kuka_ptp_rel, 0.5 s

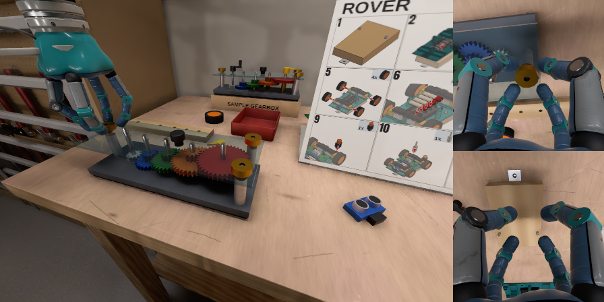R joints 53 98 -52 91 101 -87 -42, 406 -562 139, 0 0 -100, 62 78 0, 37, tips 0 -25 123, 26 0 123, 0 25 123, -25 0 123. L joints 64 95 -68 140 -90 75 -162, 300 345 85, 1 0 -100, -73 68 -1, 32, tips 0 23 123, 23 0 123, 0 -23 123, -23 0 123. Torso joints 405. Base. Head 26 33. Camera 157 39 197, 75 37 -55, 44 -90 0

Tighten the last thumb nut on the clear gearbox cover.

R: GRIP(37.1)
L: PTP_REL {A1 0.89, A2 0.40, A3 0.97, A4 -0.05, A5 1.75, A6 0.98, A7 3.13}
L: GRIP(32.3)
